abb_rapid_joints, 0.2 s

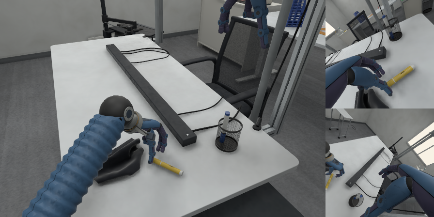R joints 108 44 -61 103 -109 102 -129, 744 -226 424, 0 0 -100, 100 0 0, 116, tips 15 -27 139, 24 111 142, 6 111 142, -8 31 71. L joints 75 23 -57 86 76 -74 -2, 823 -23 40, -16 -7 -98, -54 84 2, 44, tips 15 -12 145, 24 -71 142, 6 -71 142, -9 -31 71. Torso joints 220. Camera 339 182 589, 74 -36 -57, -44 -90 0
T_ROB_R: MoveAbsJ [107.8,44.0,-60.6,102.6,-108.5,102.1,-128.7], vmax, fine, tool0;
T_ROB_R: g_MoveTo 116.2;
T_ROB_R: Set_thumb [15.0,-27.2,138.7];
T_ROB_R: Set_index [24.0,110.6,142.3];
T_ROB_R: Set_middle [6.1,111.0,142.1];
T_ROB_R: Set_ring [-8.5,31.3,70.9];
T_ROB_L: MoveAbsJ [74.5,23.0,-56.7,85.7,75.7,-74.1,-2.2], vmax, fine, tool0;
T_ROB_L: g_MoveTo 43.8;
T_ROB_L: Set_thumb [15.0,-12.1,144.6];
T_ROB_L: Set_index [24.0,-70.9,142.4];
T_ROB_L: Set_middle [6.5,-70.9,142.4];
T_ROB_L: Set_ring [-8.6,-31.4,70.6];
Set_torso [220.0];

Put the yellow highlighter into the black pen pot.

T_ROB_R: Set_thumb [15.0,-27.0,138.7];
T_ROB_R: Set_index [24.0,110.7,142.2];
T_ROB_R: Set_ring [-8.5,31.3,70.7];
T_ROB_L: MoveAbsJ [74.0,23.1,-56.8,85.6,75.5,-73.7,-2.5], vmax, fine, tool0;
T_ROB_L: g_MoveTo 43.9;
T_ROB_L: Set_thumb [15.1,-12.1,144.6];
T_ROB_L: Set_index [24.0,-70.5,142.4];
T_ROB_L: Set_middle [6.5,-71.0,142.4];
T_ROB_L: Set_ring [-8.7,-31.4,70.7];
